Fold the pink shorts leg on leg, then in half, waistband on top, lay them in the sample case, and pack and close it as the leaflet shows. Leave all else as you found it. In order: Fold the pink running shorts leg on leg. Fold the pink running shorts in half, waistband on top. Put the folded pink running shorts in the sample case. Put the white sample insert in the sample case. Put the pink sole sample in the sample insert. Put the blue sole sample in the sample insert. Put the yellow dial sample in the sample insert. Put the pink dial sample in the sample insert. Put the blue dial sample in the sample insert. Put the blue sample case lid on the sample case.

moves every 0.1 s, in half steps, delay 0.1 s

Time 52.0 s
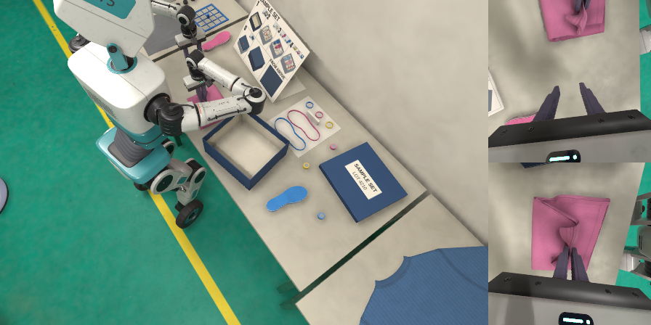C563 R458794481501600496413499451008e513728433 L444781531501600500413501451050e374715556

hold
R499504498500500500514
R497502497
R496500498
R495498497500500500528
R491498495
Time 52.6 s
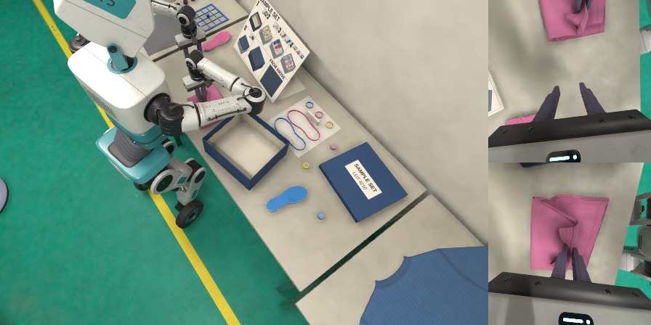C563 R457794481501600496413499451022e513728433 L444781531501600500413501451050e374715556

R491498495501498502512
R492498496
R493496498
R493496498
R493498498498500501500
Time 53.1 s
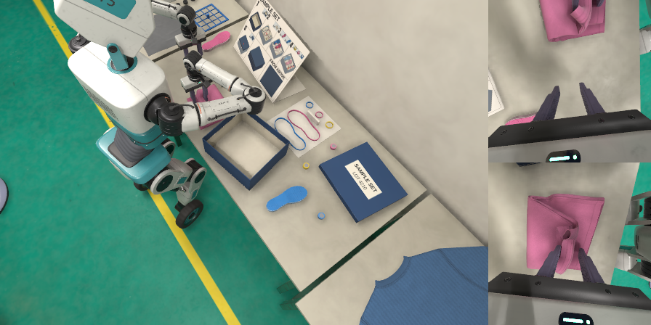C563 R455793480500600497413499451045e513728434 L444781531501600500413501451050e374715556

R489498496
R487498493498500504500
R484500490498500504500
R484502490498500504500
R483502488498500504500
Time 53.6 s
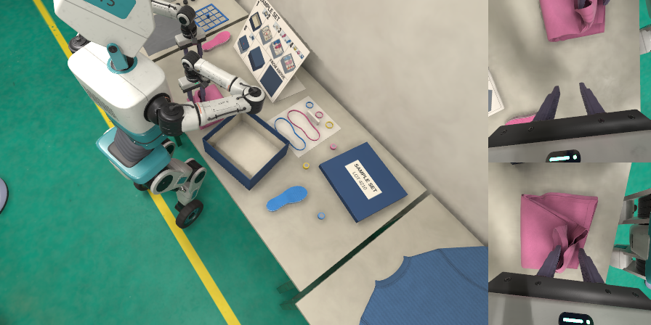C563 R452793478498600495413496451045e512728435 L444781531501600500413501451050e374715556

R484502490498500504500
R482500491497500503500
R482500491497500503500
R485500491498500504500
R485500491498500504500
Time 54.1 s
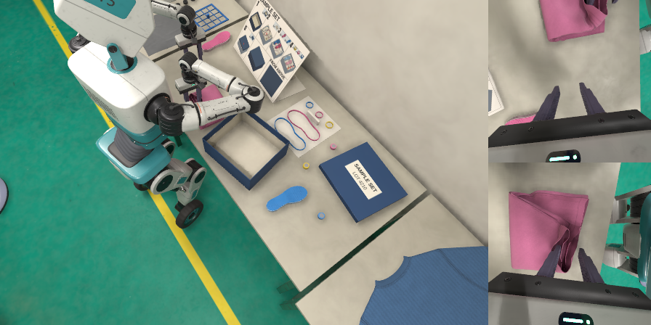C563 R447793475495600493413492451045e511729436 L444781531501600500413501451050e374715556

R485500491497500505500e500496503
R487498493497500505500e500496503
R488496494498500504500
R487496493498500504500
R487494493497500505500
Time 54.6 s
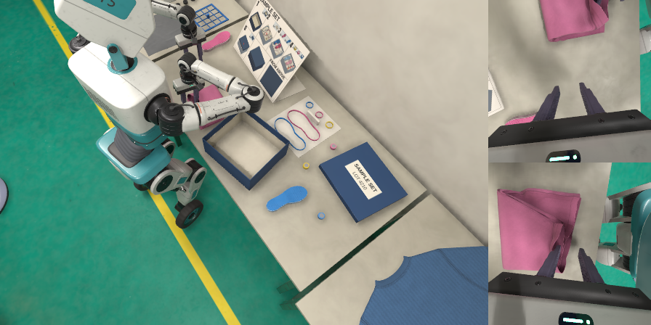C563 R444793473491599491414488451045e511730437 L444781531501600500413501451050e374715556

R489492493495500507500
R492492496497500505500
R495492497498500504500
R496492498498500504500
R497494500
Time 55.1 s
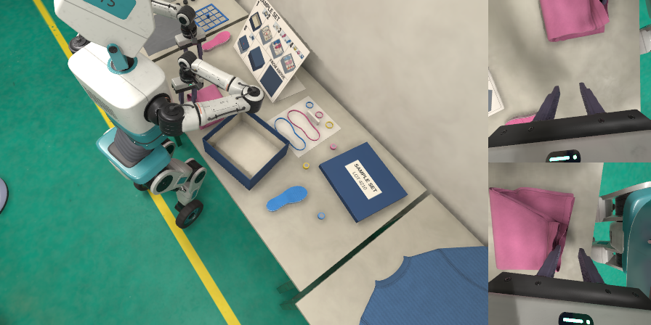C563 R441791472486598488414482452045e511730437 L444781531501600500413501451050e374715556

hold
hold
hold
R507478499503502495506
R520458502507502489534
R547460511507502487500
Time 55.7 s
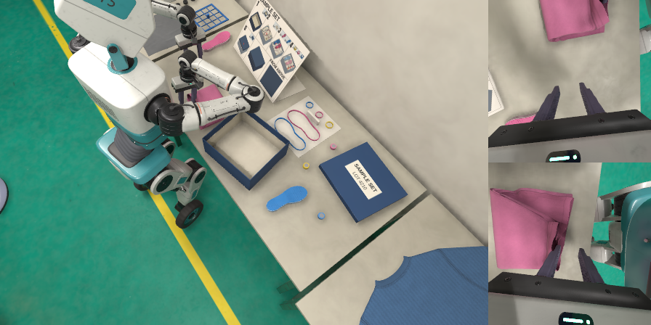C563 R441789472487598489414483452045e511728437 L444781531501600500413501451050e374715556

R572472519507502487540
R583486523506504488540
R583498523505504491529
R573508521504502492500
R557514516503502495500
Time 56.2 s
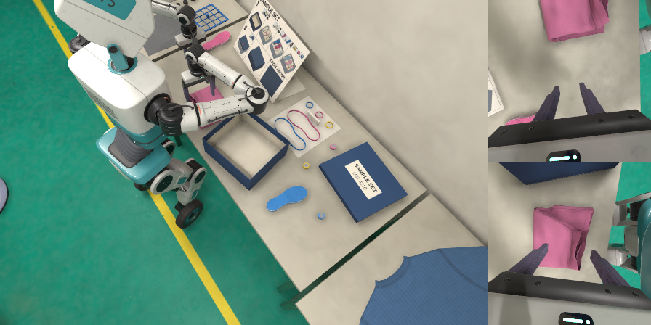C563 R457782476497600495412495454108e516722429 L444781531501600500413501451050e374715556

R532510511
R510504502
R501500502499500498500
R500500500
hold
